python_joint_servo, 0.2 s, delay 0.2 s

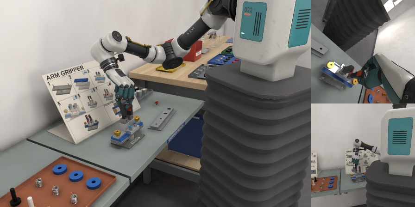R joints 12 43 106 89 -109 -96, 371 -310 168, 18 12 -98, -49 87 1, 9, tips 15 30 125, 15 63 125, 6 44 69, -10 41 61, -21 40 55. Torso joints 457. Base. Camera 747 564 591, -47 -79 -41, -86 51 -1
arm.servo_j([0.207, 0.758, 1.851, 1.553, -1.900, -1.676])
arm.gripper.move(0.009)
arm.move_thumb(0.015, 0.030, 0.125)
arm.move_index(0.015, 0.063, 0.125)
arm.move_middle(0.006, 0.044, 0.069)
arm.move_ring(-0.010, 0.041, 0.061)
arm.move_little(-0.021, 0.040, 0.055)
torso.move(0.457)
base.move(0.000, 0.000, 0.000)

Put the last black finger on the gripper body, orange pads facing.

arm.servo_j([0.204, 0.752, 1.845, 1.542, -1.899, -1.684])
arm.gripper.move(0.000)
arm.move_thumb(0.016, 0.040, 0.122)
arm.move_index(0.017, 0.054, 0.123)
arm.move_middle(0.006, 0.044, 0.065)
arm.move_ring(-0.010, 0.041, 0.058)
arm.move_little(-0.021, 0.041, 0.053)
